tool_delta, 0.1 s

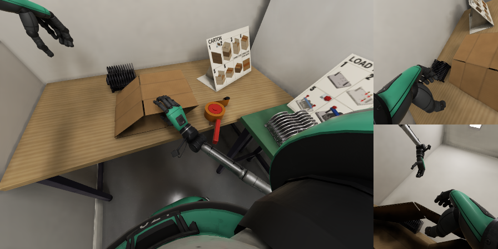R -106 413 393, -70 27 66, -20 -96 18, 71, tips 15 5 125, 21 91 126, 4 91 125, -13 92 122, -28 94 107. L -409 188 450, 0 100 0, -22 0 -97, 60, tips 15 -9 124, 21 -85 126, 4 -84 125, -12 -85 122, -28 -86 109. Base. Camera 1332, 3 79 61, 100 -3 0

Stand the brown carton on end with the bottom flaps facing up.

R499500506500500500504t500497500i500501500m500502500r500500500l500500500 L500500500500500500501t500500500i501500500m500500500r500500500l500500500 B500500500
